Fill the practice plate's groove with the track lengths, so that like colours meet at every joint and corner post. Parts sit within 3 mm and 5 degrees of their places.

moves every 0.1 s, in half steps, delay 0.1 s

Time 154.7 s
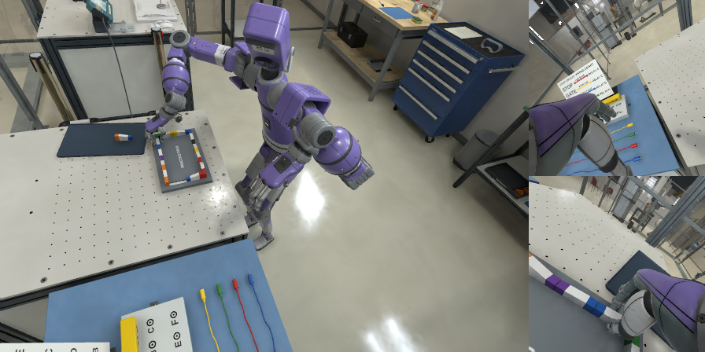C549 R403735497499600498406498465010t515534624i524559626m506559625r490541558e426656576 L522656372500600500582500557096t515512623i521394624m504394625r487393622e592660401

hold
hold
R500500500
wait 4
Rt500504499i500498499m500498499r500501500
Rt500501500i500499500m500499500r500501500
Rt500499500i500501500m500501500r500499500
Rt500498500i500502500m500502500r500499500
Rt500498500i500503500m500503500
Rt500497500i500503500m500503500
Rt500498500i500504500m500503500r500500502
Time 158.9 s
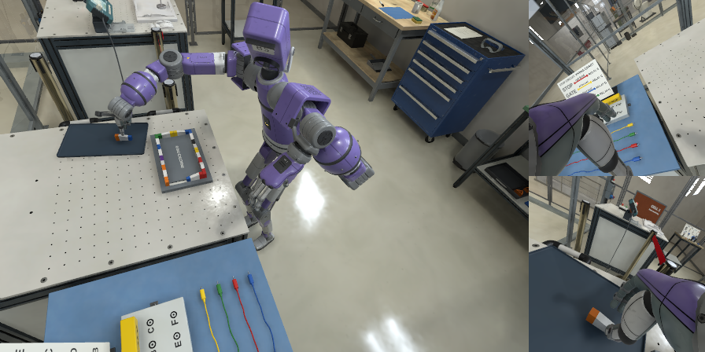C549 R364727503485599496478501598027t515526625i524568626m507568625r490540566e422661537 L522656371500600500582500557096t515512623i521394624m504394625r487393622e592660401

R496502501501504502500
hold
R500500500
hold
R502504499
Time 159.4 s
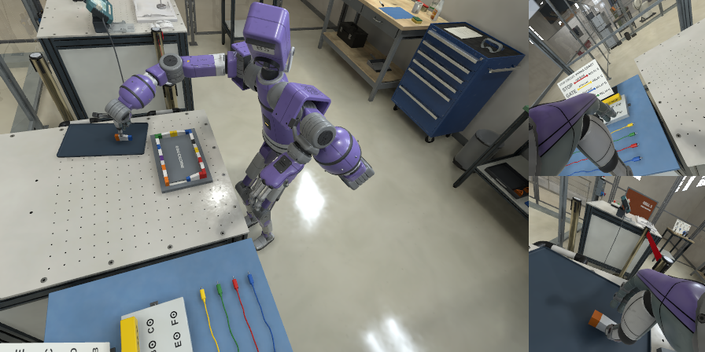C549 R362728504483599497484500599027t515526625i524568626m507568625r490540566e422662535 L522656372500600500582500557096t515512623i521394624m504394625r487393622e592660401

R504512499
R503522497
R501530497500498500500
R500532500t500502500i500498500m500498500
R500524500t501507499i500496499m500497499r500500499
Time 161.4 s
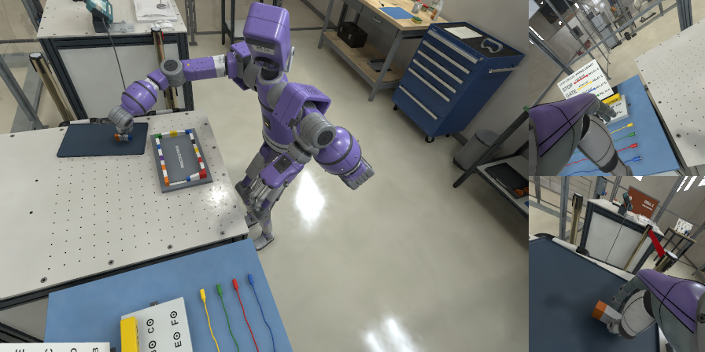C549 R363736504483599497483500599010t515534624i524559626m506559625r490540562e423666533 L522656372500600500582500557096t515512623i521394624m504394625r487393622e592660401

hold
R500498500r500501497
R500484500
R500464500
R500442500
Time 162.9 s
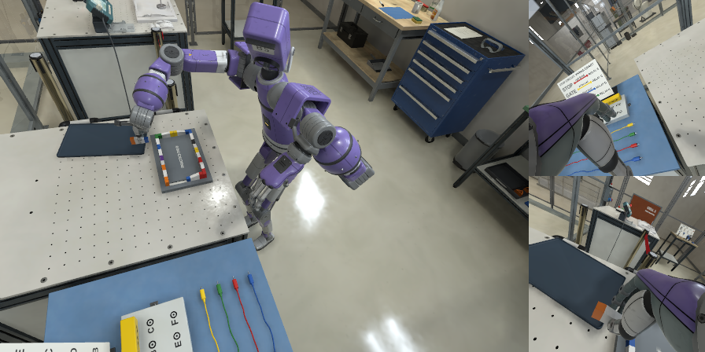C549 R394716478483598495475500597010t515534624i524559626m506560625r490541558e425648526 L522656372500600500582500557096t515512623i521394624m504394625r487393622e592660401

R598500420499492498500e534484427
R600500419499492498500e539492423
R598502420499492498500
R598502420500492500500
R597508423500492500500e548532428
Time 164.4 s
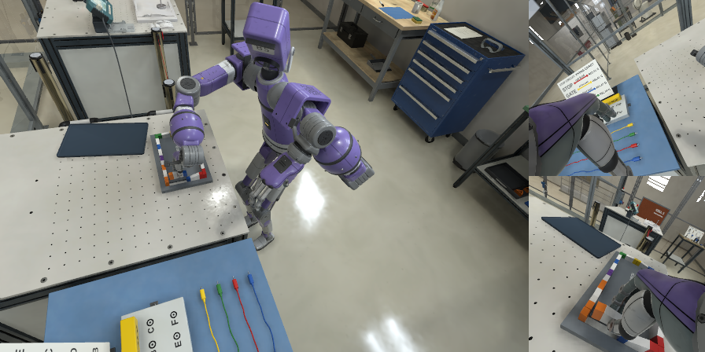C549 R438724442484598493463500593010t515534624i524559626m506560625r490541558e445661492 L522656372500600500582500557096t515512623i521394624m504394625r487393622e592660401

R498510501500506504500
R500512500500506506500e505518496
R500512500500504504500e504520499
R499512498e503518501
R497510499e503512501
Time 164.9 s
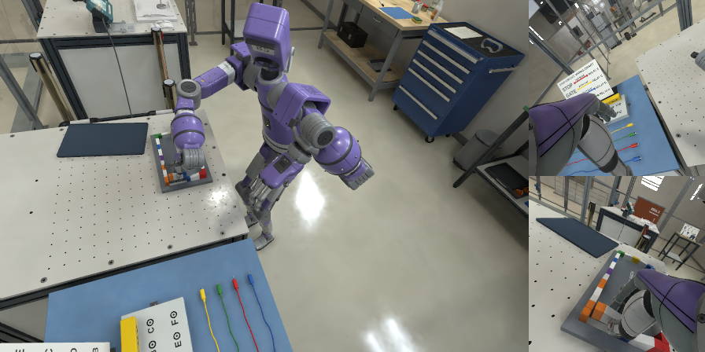C549 R438726442480598494467499594010t515534624i524559626m506560625r490541558e446664491 L522655372500600500582500557096t515512623i521394624m504394625r487393622e592660401

R495510498
R495508498
R497510499
R498512501
R500512500
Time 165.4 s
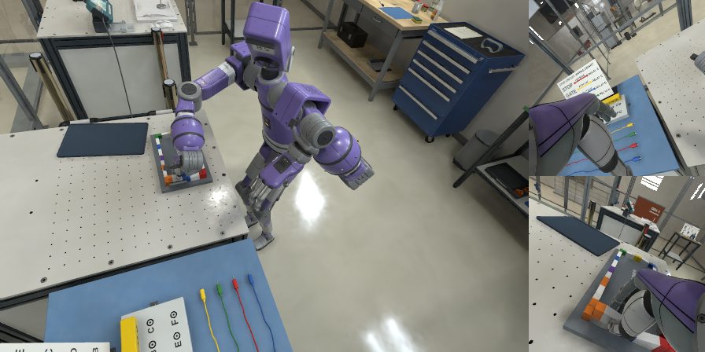C549 R437729442480598494467499594010t515534624i524559626m506560625r490541558e447666491 L522656372500600500582500557096t515512623i521394624m504394625r487393622e592660401

R500512500
R502512499
R503512501
R503512501
R500512500
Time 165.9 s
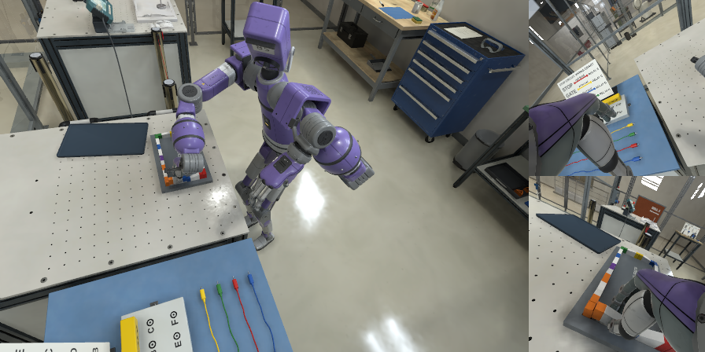C549 R437732442480598494467499594010t515534624i524559626m506560625r490541558e447668491 L522656372500600500582500557096t515512623i521394624m504394625r487393622e592660401

R500510500
R500510500
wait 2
Rt501506499m500498500r500501499
Rt501502500i500498500m500499500r500501500
Rt500499500i500501500m500501500r500499500
Ri500501500r500499501
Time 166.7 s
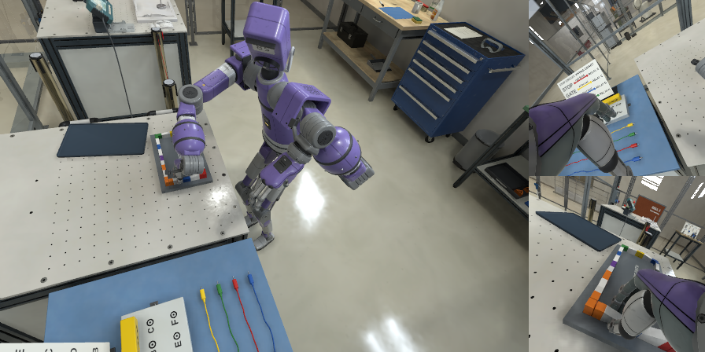C549 R437734442480598494467499594012t515533624i524560626m506561625r490541558e448669490 L522656372500600500582500557096t515512623i521394624m504394625r487393622e592660401

Rt500498500i500502500m500502500
Rt500498500i500503500m500503500
Rt500498500
Ri500503500m500501500r500500502
Rr500499505
Rr500499506
Rm500501500r500499505
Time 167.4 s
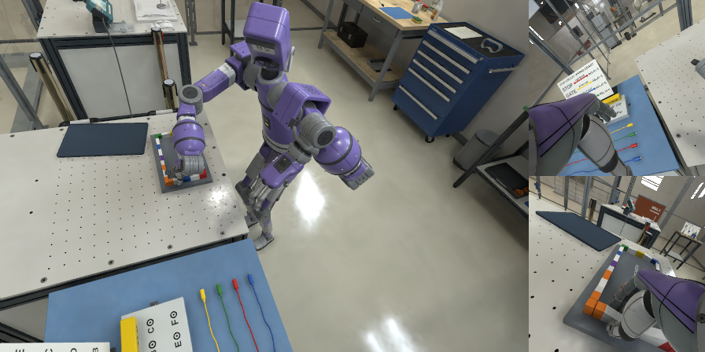C549 R437734442480598494467499594018t515530624i524564626m506563625r490541560e448669490 L522656372500600500582500557096t515512623i521394624m504394625r487393622e592660401

Rr500500503
hold
Ri500499499m500499500
R500486500r500500501
R500470500
R496448500502496499500
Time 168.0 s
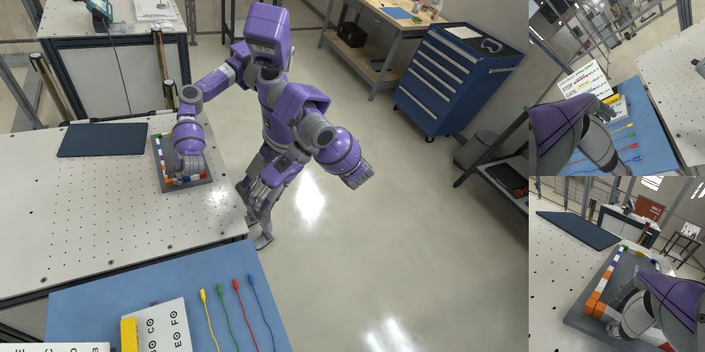C549 R437734442480598494467499594018t515530624i524563625m506563625r490540566e448669491 L522656372500600500582500557096t515512623i521394624m504394625r487393622e592660401

R490436502504488499500
R473442502508468499500
R456460502515448501500e477468519
R443476502520434503500e473480525
R442486501521430505500e474470527
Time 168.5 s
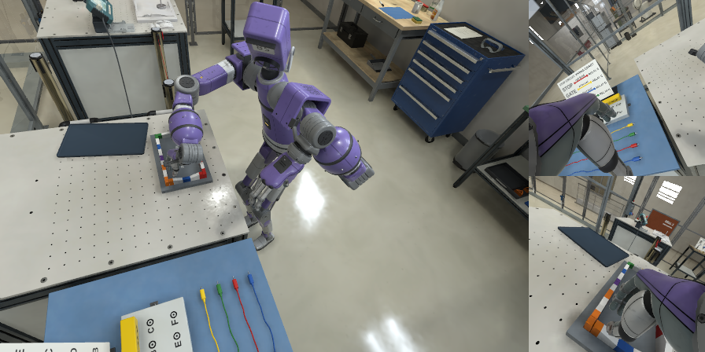C549 R432721442482598496448494585018t515530624i524563625m506563625r490540566e444660493 L522656372500600500582500557096t515512623i521394624m504394625r487393622e592660401

R442492501520428507500e473458531
R443498502520428507500
R444504504519430510500
R444508504516430513500e464484552
R448512505512434515500e465488554
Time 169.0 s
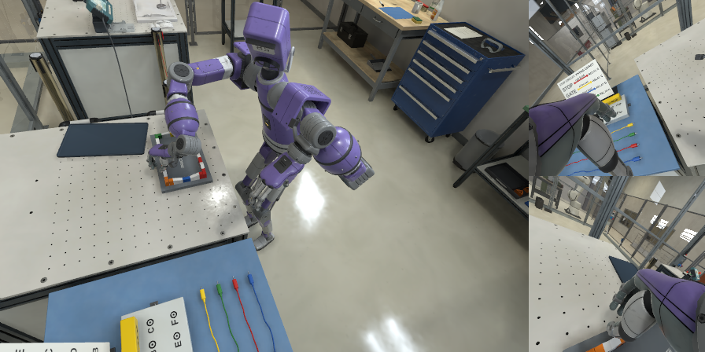C549 R417719443477597501409478536018t515530624i524563625m506563625r490540566e437652502 L522656372500600500582500557096t515512623i521394624m504394625r487393622e592660401

R455516504509442514500e470492550
R463520503507452512500
R475522503505466509500
R485518501501480504500
hold
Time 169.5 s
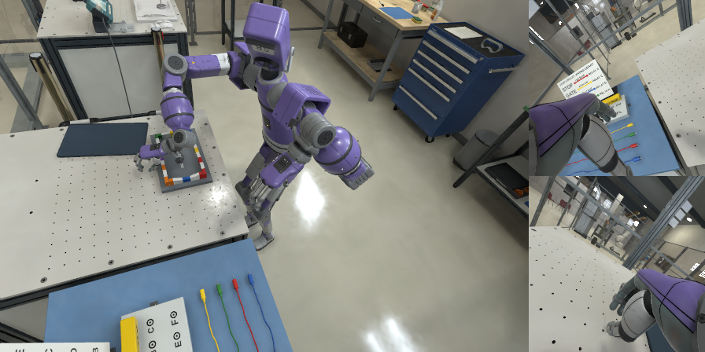C549 R406723444466594496407466488018t515530624i524563625m506563625r490540566e430650513 L522656372500600500582500557096t515512623i521394624m504394625r487393622e592660401

hold
R500500500500500500500
hold
B499499500
B498495500
B497491500
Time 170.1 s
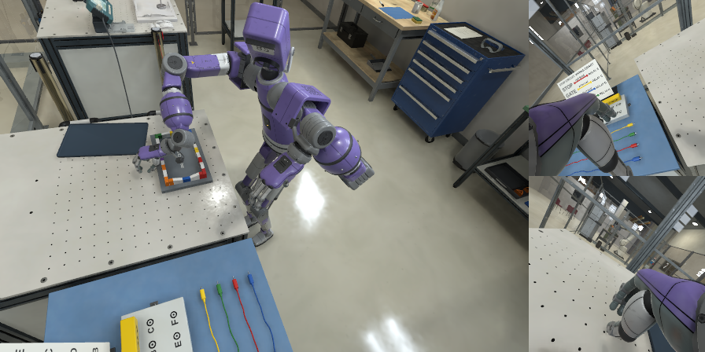C549 R405724444466594495407466485018t515530624i524563625m506563625r490540566e429651514 L522656372500600500582500557096t515512623i521394624m504394625r487393622e592660401

B495487500
B494483500
R501500502 B492480500
B491476500
B490473500
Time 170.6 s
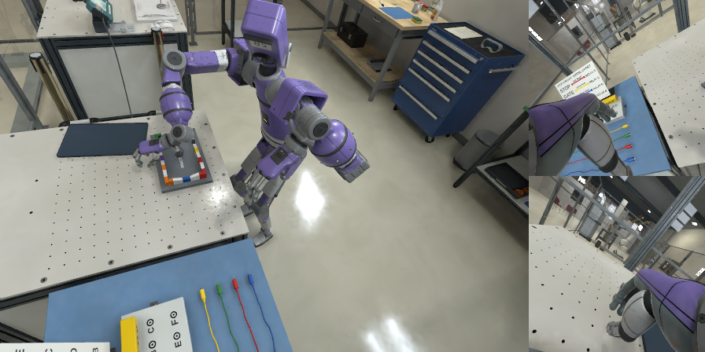C549 R403724452466594495407466485018t515530624i524563625m506563625r490540566e427651521 L520656380500600500582500557096t515512623i521394624m504394625r487393622e590660408

B489470500
B487467500
B487465500
B486463500
B485461500
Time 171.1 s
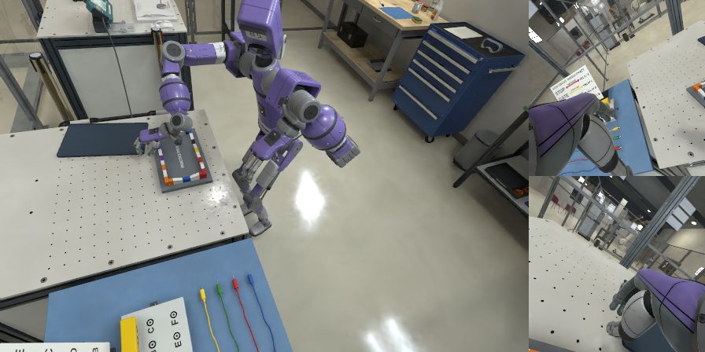C549 R399724469466594495407466485018t515530624i524563625m506563625r490540566e423651538 L516656397500600500582500557096t515512623i521394624m504394625r487393622e586660425

B485460500
B485460500
B485460500
B485460500
B485460500
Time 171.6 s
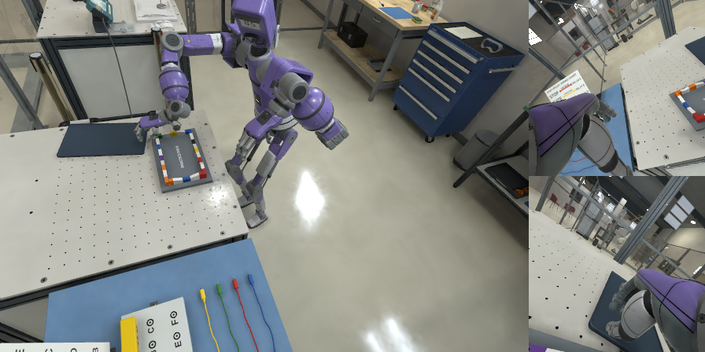C549 R393724491466594495407466485018t515530624i524563625m506563625r490540566e418651559 L510656419500600500582500557096t515512623i521394624m504394625r487393622e581660446

B485460500
B485461500
B487464501
B487466501
B488469500
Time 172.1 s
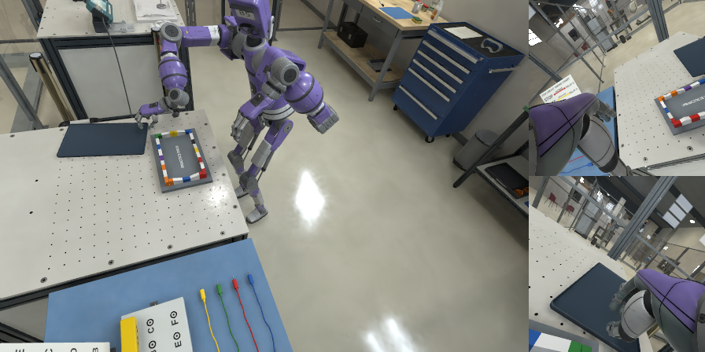C549 R388724511466594495407466485018t515530624i524563625m506563625r490540566e413651580 L505656439500600500582500557096t515512623i521394624m504394625r487393622e576660467

B489472499
B491475500
B492478500
B493482500
B494486500
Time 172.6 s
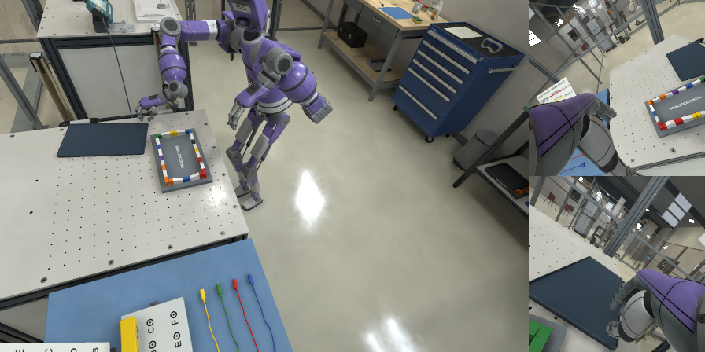C549 R385724525466594495407466485018t515530624i524563625m506563625r490540566e409651594 L502655453500600500582500557096t515512623i521394624m504394625r487393622e572660481

B496489500
B498493500
hold
hold
hold
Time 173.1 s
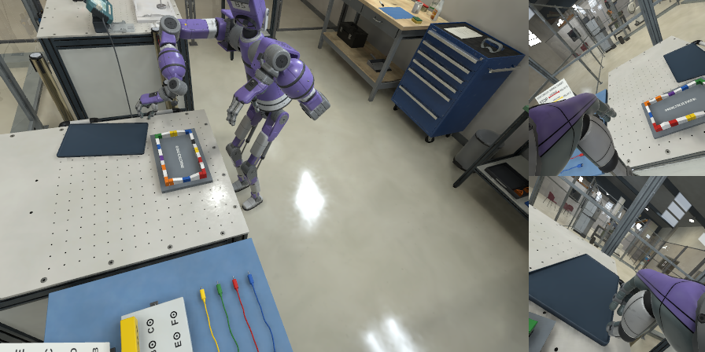C549 R383724529466594495407466485018t515530624i524563625m506563625r490540566e408651600 L501655457500600500582500557096t515512623i521394624m504394625r487393622e571660487

hold
hold
hold
hold
R500502500
R494508502
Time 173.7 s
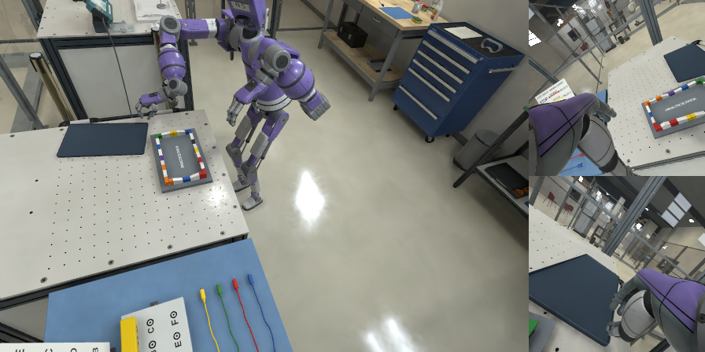C549 R384724529466594495407466485018t515530624i524563625m506563625r490540566e408651599 L501656457500600500582500557096t515512623i521394624m504394625r487393622e571660486

R489520504
R491536504
R496550500
R499556498
R500558500t500503500i500499500m500498500
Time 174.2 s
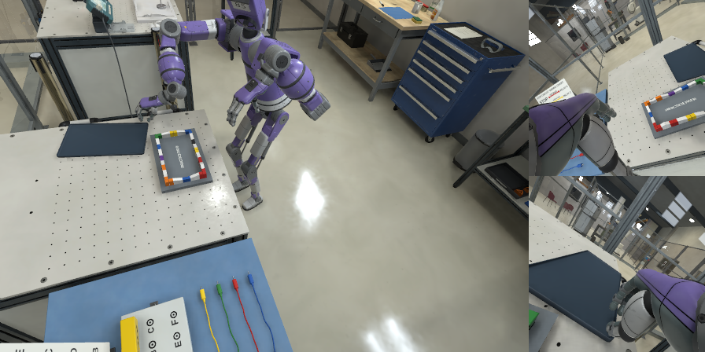C549 R382731529466594495407466485018t515530624i524563625m506563625r490540566e408655599 L501656457500600500582500557096t515512623i521394624m504394625r487393622e571660486

R500540500t501503499i499500500m500499499
R500524500t501508498i499497500m500497499r500500498
Rt500498500i500500501m501500500r500501500
R500508500t501502500i500499500m500498500r500500499
R498506501t501506499i500497499m500496499r500500497
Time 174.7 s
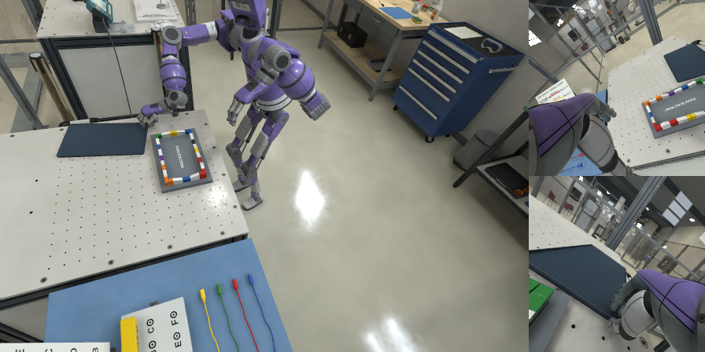C549 R382739529466594494407466485009t515537623i523561625m506561624r490540565e409661597 L501655457500600500582500557096t515512623i521394624m504394625r487393622e571660486

Rt501507498i500496498r500500497
Rt501509497i500496498m500496498r500500497
Ri500497499r500500497
Rt501507498i499497500m500496499
Rr500500497
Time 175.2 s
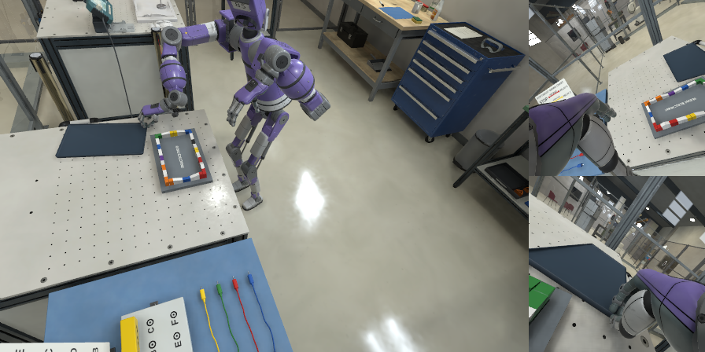C549 R382740529466594495407466485000t515542621i523557623m506557623r490540562e409661597 L501656457500600500582500557096t515512623i521394624m504394625r487393622e571660486

Rr500501497
Rt501508498i500497499m500495499
Rr500501498
Rt501509497i500496499r500501498
R493504498m499495498
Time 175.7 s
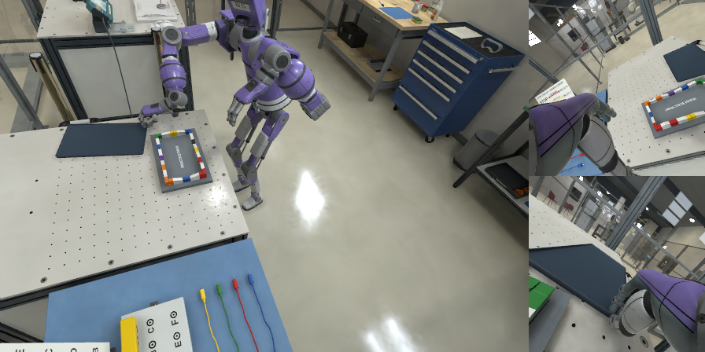C549 R382740529466594495407466485000t516542622i523556624m507556624r490542557e409661597 L501656457500600500582500557096t515512623i521394624m504394625r487393622e571660486

R481504496r500501499
R469504492500498500500t501510497i499496499
R457502489500496500500e494518513
R453504488500496500500e495522515
R453504490500496500500e497516510
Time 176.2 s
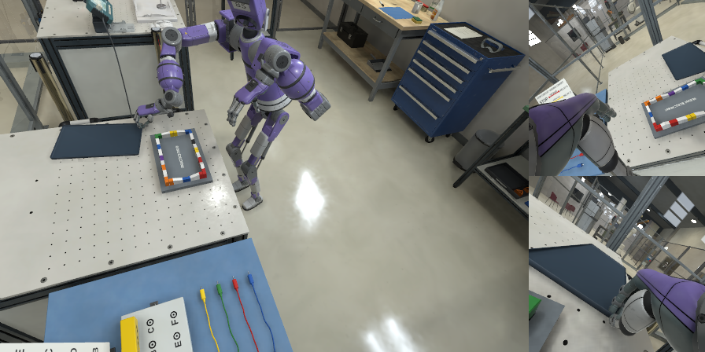C549 R376740527466594494408466483000t515542623i523556625m506556624r490543556e408662598 L501656457500600500582500557096t515512623i521394624m504394625r487393622e571660486

R455504489500496500500
R458504490500496500500
R460504490
R462504491498496501500
R467504491
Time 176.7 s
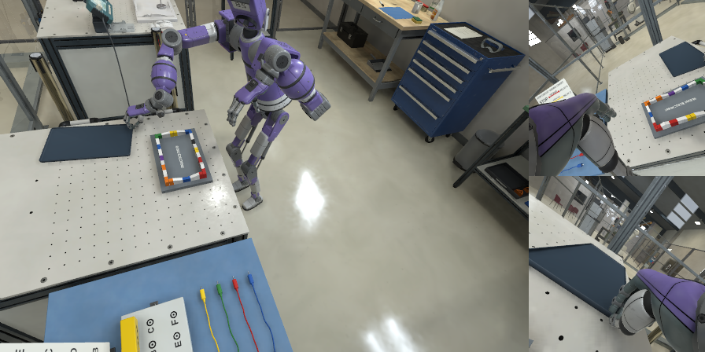C549 R365740525466594494408466481000t515542623i523556625m506556624r490543556e408665598 L501656457500600500582500557096t515512623i521394624m504394625r487393622e571660486

R467504493500496500500
R469504492
R469504492500496500500
R472504494
R472504494
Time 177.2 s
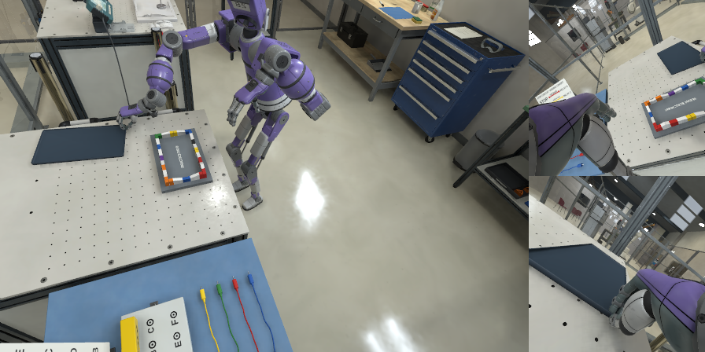C549 R358740523466594492409466478000t515543623i523556625m506556624r490543556e409666597 L501656457500600500582500557096t515512623i521394624m504394625r487393622e571660486

R476504494500498500500
R478504493
R476504494500496500500
R478504493
R479504495
